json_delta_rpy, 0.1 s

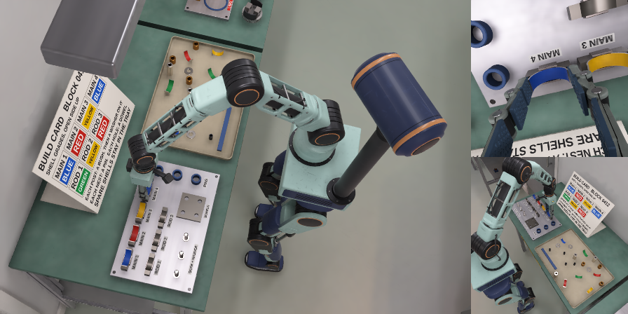R 513 219 73, 0 -1 -100, -1 100 -1, 53. Base. Camera 256 789 1641, 0 -43 -90, -97 -21 10

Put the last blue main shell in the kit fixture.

{"arm": {"position": {"x": -0.2, "y": -0.3, "z": 0.9}, "rotation": {"roll": 0.3, "pitch": 0.0, "yaw": -0.4}, "grip": 0.49}}
